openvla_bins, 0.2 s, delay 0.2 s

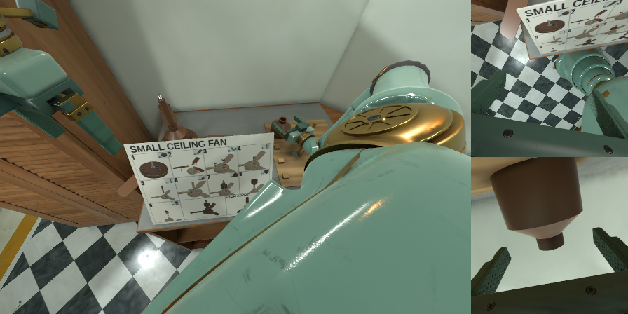R 233 -163 729, -40 -68 62, -92 33 -24, 110. L -248 -32 252, 0 58 81, 96 24 -17, 110. Base. Head -46 54. Camera 1395, 0 -58 -81

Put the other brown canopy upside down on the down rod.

126 131 138 128 128 128 255 128 128 128 128 128 128 255 128 128 128 128 128
